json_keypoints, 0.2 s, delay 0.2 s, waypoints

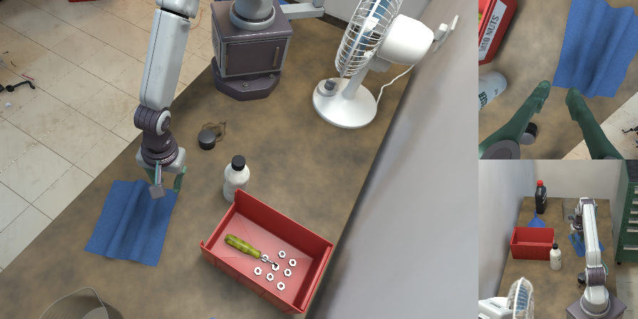R 409 -294 108, 6 -3 -100, -41 -91 0, 26. Camera 725 -245 723, -48 17 -86, 23 97 7
{"arm": {"points": [401.8, -290.0, 228.2, 418.4, -272.7, 108.4, 399.4, -314.7, 108.6]}}

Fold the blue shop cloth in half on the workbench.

{"arm": {"points": [431.3, -303.5, 171.1, 464.2, -293.3, 53.8, 445.5, -335.5, 54.0]}}
